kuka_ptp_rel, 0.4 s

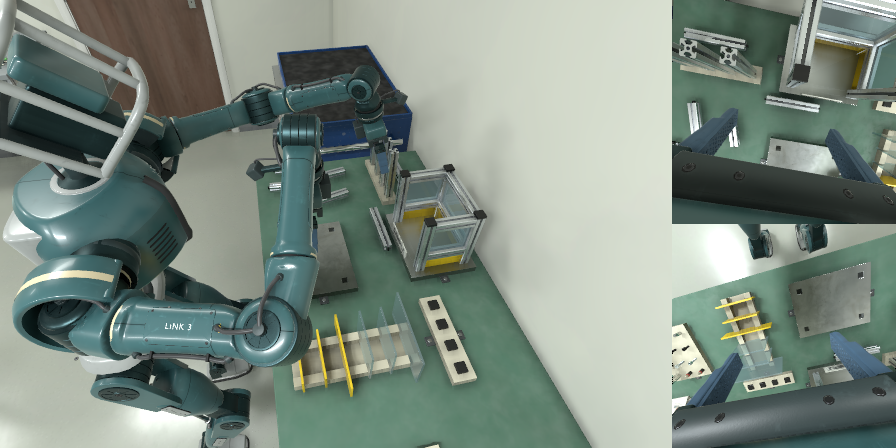R joints 99 23 -68 97 -77 114 -101, 410 -72 320, 0 0 -100, 0 100 0, 110. L joints 90 25 -64 62 68 -101 31, 630 199 267, 25 1 -97, -2 -100 -2, 110. Torso joints 430. Base. Camera 375 -581 857, 12 68 -73, 98 -18 0

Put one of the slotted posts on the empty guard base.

R: PTP_REL {A1 -0.02, A2 0.29, A3 0.13, A4 0.36, A5 0.11, A6 -0.01, A7 0.10}
L: PTP_REL {A1 0.06, A2 -0.02, A3 -0.01, A4 0.30, A5 -0.01, A6 -0.15, A7 0.28}
SET_base({forward 33.7, left 58.2, turn_left 1.15})
